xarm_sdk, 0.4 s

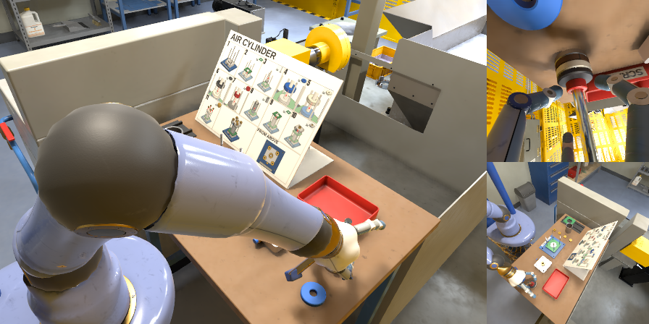R 475 -266 58, 65 -7 -76, 59 66 45, 81, tips 0 -17 147, 41 24 147, -71 41 147. Base. Camera 1 -407 646, 57 52 -64, 69 -72 3
arm.set_servo_cartesian([474.6, -265.6, 57.5, 149.0, 28.2, 122.4])
arm.set_gripper_position(487)
arm.move_thumb(0.0, -16.6, 147.3)
arm.move_index(41.1, 23.6, 146.6)
arm.move_middle(-71.1, 40.9, 146.7)
base.move(0.0, 0.0, 0.0)

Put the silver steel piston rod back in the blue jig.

arm.set_servo_cartesian([473.1, -263.6, 57.3, 149.0, 28.1, 122.3])
arm.set_gripper_position(473)
arm.move_thumb(0.0, -14.3, 146.9)
arm.move_index(40.9, 23.6, 146.6)
arm.move_middle(-71.1, 40.8, 146.7)
